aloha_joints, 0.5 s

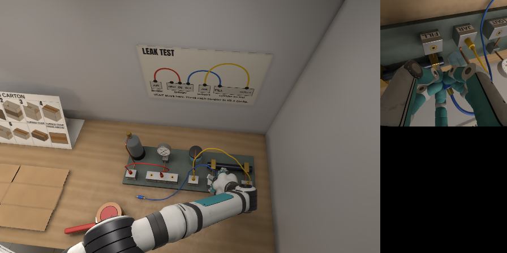R joints 44 67 58 39 62 -113, 653 -384 164, 38 41 -83, 56 62 55, 14, tips 0 -13 142, 9 -4 140, 13 9 143, -13 9 143, -9 -3 140. Torso joints 788. Base. Camera 337 -389 1069, 49 19 -85, 37 -93 0
[0.774, 1.175, 1.006, 0.677, 1.086, -1.970, 0.09, 0.000, -0.013, 0.142, 0.009, -0.004, 0.140, 0.013, 0.009, 0.143, -0.013, 0.009, 0.143, -0.009, -0.003, 0.140, 0.788, 0.000, 0.000, 0.000]

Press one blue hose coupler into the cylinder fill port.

[0.803, 1.229, 1.035, 0.910, 1.065, -2.070, 0.00, 0.000, -0.011, 0.141, 0.006, -0.002, 0.138, 0.004, 0.005, 0.138, -0.003, 0.005, 0.138, -0.007, -0.003, 0.139, 0.788, 0.000, 0.000, 0.000]
